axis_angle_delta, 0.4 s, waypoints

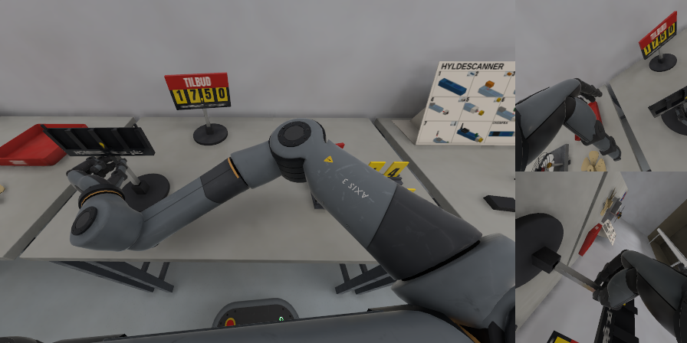R 467 331 145, 99 -4 -12, 4 100 1, 8, tips 17 34 123, 24 58 125, 6 58 124, -14 43 57. L 470 522 372, 0 0 -100, -100 0 0, 96, tips 17 13 122, 29 -106 123, 6 -107 125, -18 -107 121. Base. Camera 129 -6 457, 67 -5 -74, -8 -100 0

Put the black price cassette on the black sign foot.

right position: -0.1 0.0 -0.6; gripper: 0.0; thumb: 0.6 3.4 -1.6; index: -0.2 -2.0 -0.9; middle: 0.0 -1.6 -0.9; ring: 0.0 0.0 0.0
left position: 0.0 0.0 0.0
